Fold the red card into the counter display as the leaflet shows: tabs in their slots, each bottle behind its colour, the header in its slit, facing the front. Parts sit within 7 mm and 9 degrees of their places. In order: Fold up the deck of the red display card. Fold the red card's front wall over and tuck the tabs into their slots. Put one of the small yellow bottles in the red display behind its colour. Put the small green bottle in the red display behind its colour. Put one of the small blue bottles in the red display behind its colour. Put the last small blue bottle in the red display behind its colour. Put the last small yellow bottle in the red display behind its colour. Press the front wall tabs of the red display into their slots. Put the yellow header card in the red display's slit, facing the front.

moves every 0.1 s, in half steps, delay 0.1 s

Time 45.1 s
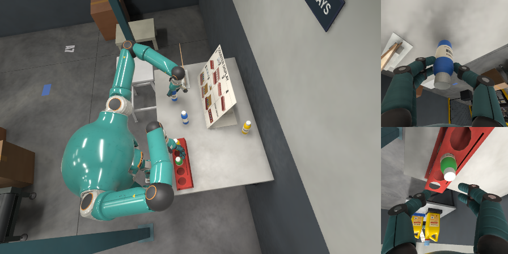C564 R466737315528590467578499562056t500463645i512536647m488537647e463664261 L455749431473594521439500421030t500523645i512476646m488476647e410683459

R530494398t500498500i500502500 L504464399500506500500e568484476
R530494398t500497500i500503500m500502500e471500393 L502464401500506502500
R529494394 L504460399500506500500
R530494396t500497500i500503500m500503500 L506462399498504500500
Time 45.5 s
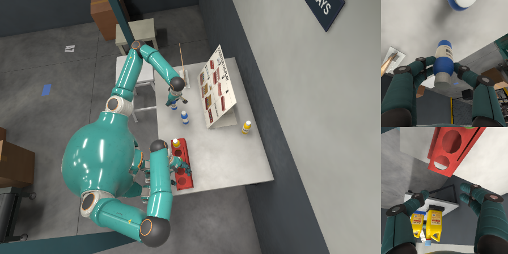C564 R472735293528590467578499562062t500460645i512539647m488539647e457665236 L456741409474594523435501424030t500523645i512476646m488476646e426678452

R528498396m500502500 L506460399498504500500
R528496398t500498500i500502500m500503500 L506458399498506502500
R528494398 L504460401500506502500e572466429
R526494402m500501500 L504462401500506500500e563464426
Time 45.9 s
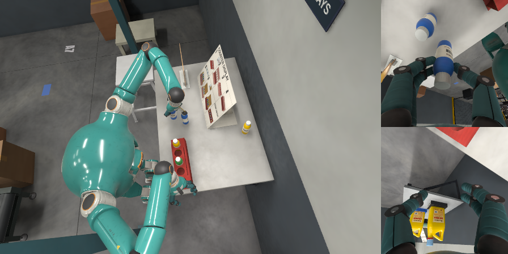C564 R478735270527590467578499562066t500458645i512541647m488541647e445670215 L457732387475594523432500426030t500523645i512476646m488476646e442672439

R517498440 L504462401498506500500e557466421
R506500479 L506462401498506500500e552470417
L506462403500506500500e548470412
L504464401500506500500e539470409
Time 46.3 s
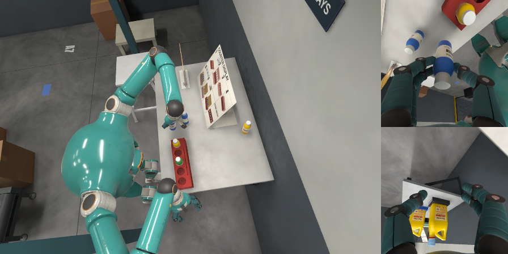C564 R481734259527590467578499562067t500457645i512541647m488542647e440671209 L458724365476594525429500430030t500523645i512476646m488476646e454665421

L504464401498506500500
L506470405498506500500
L508490420500506500500
L511520440500506500500
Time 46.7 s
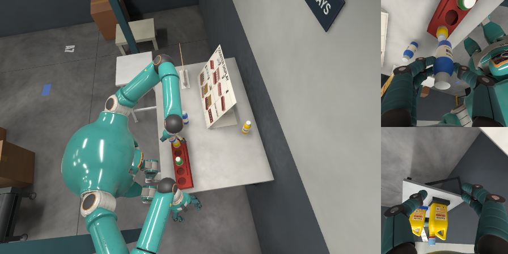C564 R481734260528590467578499562067t500457645i512541647m488542647e440671209 L459717344477594525426500433030t500523645i512476646m488476646e461661401

L514554464498506500500e522522463
L518576482e522532479
L515580494500504498500e521536489
L510572499500504498500e517534494
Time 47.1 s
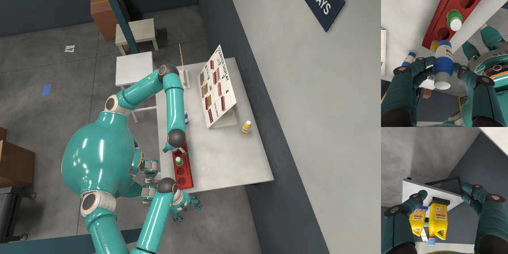C564 R481734260528590467578499562067t500457645i512541647m488542647e440671209 L462730337478594526423500436030t500523645i512476646m488476646e466668395

L504546500e510520497
L500522500
hold
hold
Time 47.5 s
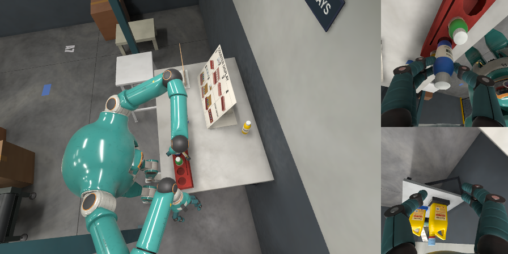C564 R481734260528590467578499562067t500457645i512541647m488542647e440671209 L463738337479594527422500437030t500523645i512476646m488476646e467671395

hold
L500500500498500498500
L498504502493500495500
L496508502493500493500
